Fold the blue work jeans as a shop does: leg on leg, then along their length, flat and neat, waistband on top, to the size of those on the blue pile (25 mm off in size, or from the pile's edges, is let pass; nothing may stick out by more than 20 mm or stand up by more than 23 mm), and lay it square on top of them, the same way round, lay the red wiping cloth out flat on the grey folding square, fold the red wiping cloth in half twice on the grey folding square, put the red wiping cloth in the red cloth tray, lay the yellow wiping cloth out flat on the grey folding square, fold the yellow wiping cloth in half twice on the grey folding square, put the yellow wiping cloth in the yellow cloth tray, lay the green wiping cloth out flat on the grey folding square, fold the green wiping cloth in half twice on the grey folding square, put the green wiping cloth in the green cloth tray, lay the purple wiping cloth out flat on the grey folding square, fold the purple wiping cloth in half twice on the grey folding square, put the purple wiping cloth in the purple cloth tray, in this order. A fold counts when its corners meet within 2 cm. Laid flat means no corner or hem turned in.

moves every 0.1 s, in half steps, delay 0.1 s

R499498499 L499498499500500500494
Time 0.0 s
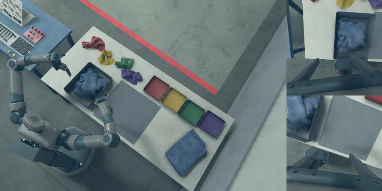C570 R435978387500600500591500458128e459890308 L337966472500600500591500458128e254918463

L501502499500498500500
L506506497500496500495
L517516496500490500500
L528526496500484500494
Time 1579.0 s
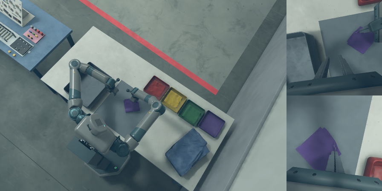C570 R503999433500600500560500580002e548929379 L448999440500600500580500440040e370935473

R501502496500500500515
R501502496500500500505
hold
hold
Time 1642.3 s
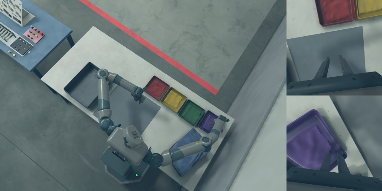C570 R701999352505597474518474405024e644946310 L509999420500600500580500440040e430936453

R500500492
R498500490504500501497
R497500492504500501500
R497500492506500500500
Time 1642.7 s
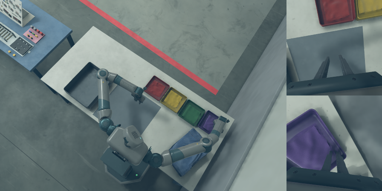C570 R701999351505597476518475405018e644946309 L509999420500600500580500440040e430936453

R498500493
R500498494503500500500
R498498496
R497498497501500501500
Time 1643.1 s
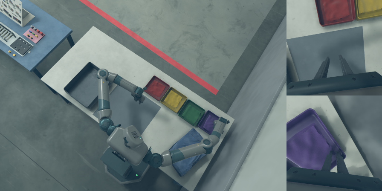C570 R701999350505597478518477404018e645945306 L509999420500600500580500440040e430936453

hold
hold
R497492500
R497486500503500500500
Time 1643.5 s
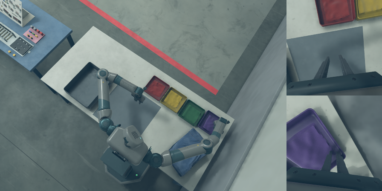C570 R701999350504598478518478404018e645945305 L509999420500600500580500440040e430936453

R497474500506500500500
R497466497507500501505
R496458496507500501500
R497454494509500502507
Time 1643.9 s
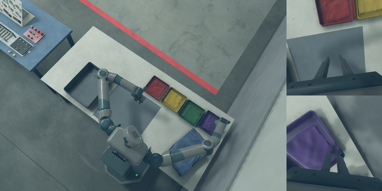C570 R701999350504598481518480404023e646943303 L509999420500600500580500440040e430936453

R498448493511500502500
R501442487511500502507
R501438487514500502500
R501438484514500502507
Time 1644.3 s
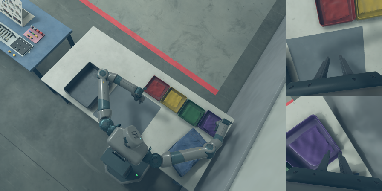C570 R701999349503599486518486403033e647939297 L509999420500600500580500440040e430936453

R499446486511500502500
R501456487509500502500
R500472492
hold
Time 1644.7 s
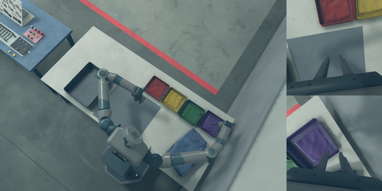C570 R702999347502600492518492402040e648935289 L509999420500600500580500440040e430936453

hold
hold
hold
R496504502503500500497
R495516506506502500504
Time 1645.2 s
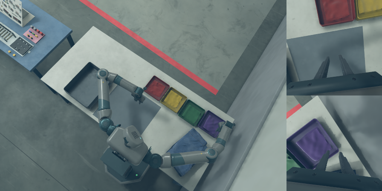C570 R702999347502600493518493402040e648934288 L509999420500600500580500440040e430936453

R493532510507502501500
R494544516510502501497
R494552516510502501500
R494554516510502501500
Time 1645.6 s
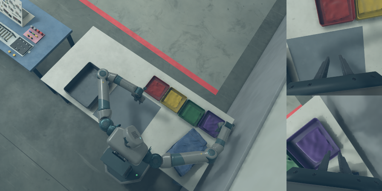C570 R702999348501600497517497402031e649937287 L509999420500600500580500440040e430936453

R493548510e499526516
R496540507
R497532503
R499526501500500500503
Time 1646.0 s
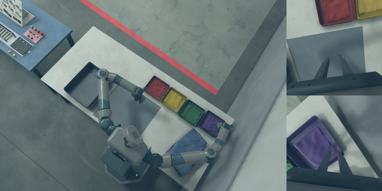C570 R701999350500600500517500401031e649941288 L509999420500600500580500440040e430936453

R497522500
R497520500500500500496
R497518500
R499516499
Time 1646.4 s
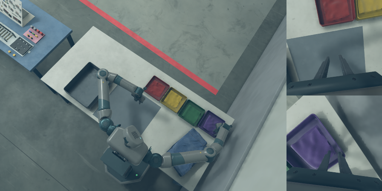C570 R701999350500600500517500401031e648943290 L509999420500600500580500440040e430936453

R499516499
R499514499
R497510500
R497506500
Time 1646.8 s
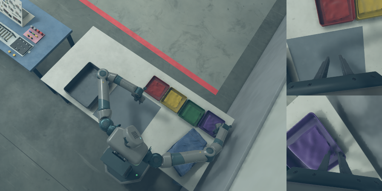C570 R701999350500600500517500401031e648945290 L509999420500600500580500440040e430936453

hold
hold
R497498497
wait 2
R497498500501500499503
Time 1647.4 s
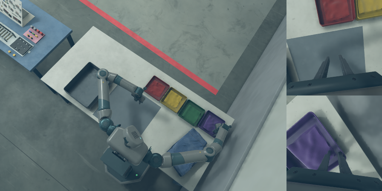C570 R701999350500600500517500401031e648946291 L509999420500600500580500440040e430936453

R497500500503500500497
R497502500
R497502500504500501497
R497502500
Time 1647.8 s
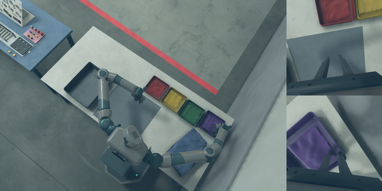C570 R701999351500600501517501401025e648946290 L509999420500600500580500440040e430936453

R497502500
R497502500503500500500
R497502503503500500497
hold
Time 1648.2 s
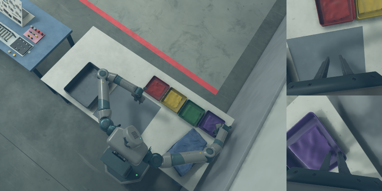C570 R701999351500600503516503401022e648946289 L509999420500600500580500440040e430936453

R497500503500500500497
hold
R496502502
R496502502
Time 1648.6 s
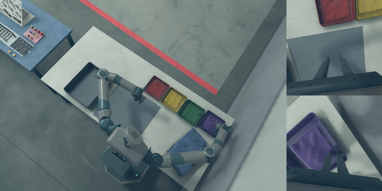C570 R701999351500600504516504401018e648946289 L509999420500600500580500440040e430936453

R496502502499500499497
R496502504
R497502503497500500497
hold
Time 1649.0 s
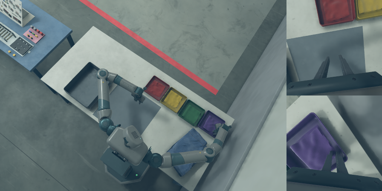C570 R701999352500600503516503401013e648946290 L509999420500600500580500440040e430936453

R496500502
hold
hold
hold
R496498499499500499505
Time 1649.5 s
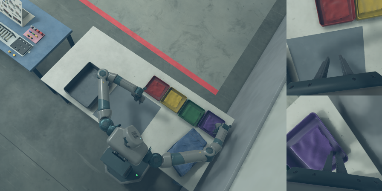C570 R701999352500600503516503401012e648947291 L509999420500600500580500440040e430936453

R496496499
R496492499
R497486500497500500497
R497482500
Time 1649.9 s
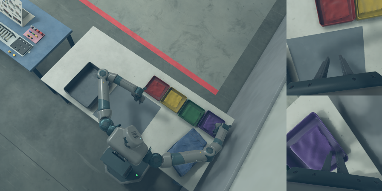C570 R701999352500600502516502401017e648946291 L509999420500600500580500440040e430936453

R497478500
R496478499
R497480500499500499500
R499480501
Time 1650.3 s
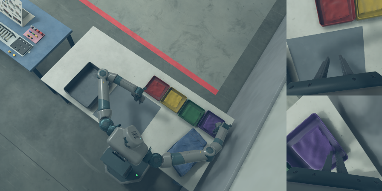C570 R701999353500600501516501401014e648945291 L509999420500600500580500440040e430936453

R499482504
R498482509
R496484510e498492523
R495486509
